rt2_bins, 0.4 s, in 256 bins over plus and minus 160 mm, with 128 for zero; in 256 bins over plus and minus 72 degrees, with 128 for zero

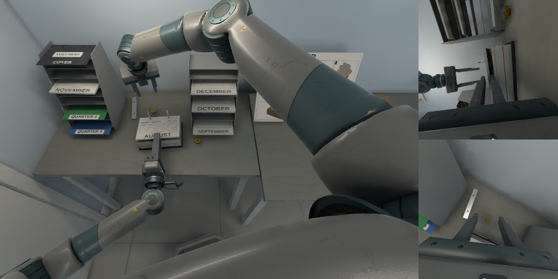R 817 34 142, 37 2 -93, 6 -100 1, 61. L 605 38 76, 98 -22 0, 0 0 -100, 16. Base. Camera 124 -21 715, 53 -18 -83, -31 -95 0

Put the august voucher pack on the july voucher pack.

0 128 128 128 128 128 128 134 111 132 128 128 128 128 221 128 128 128
